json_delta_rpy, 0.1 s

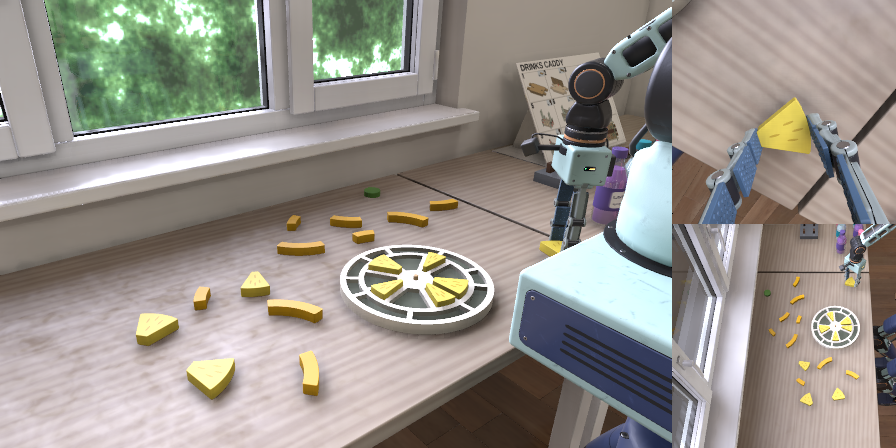R 312 -294 48, 1 0 -100, 75 -66 1, 53. Base. Camera -126 521 466, 74 -53 -42, -58 -81 0

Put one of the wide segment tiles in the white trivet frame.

{"arm": {"position": {"x": 2.8, "y": 9.4, "z": 10.1}, "rotation": {"roll": -0.2, "pitch": 0.0, "yaw": -3.0}, "grip": 0.34}}
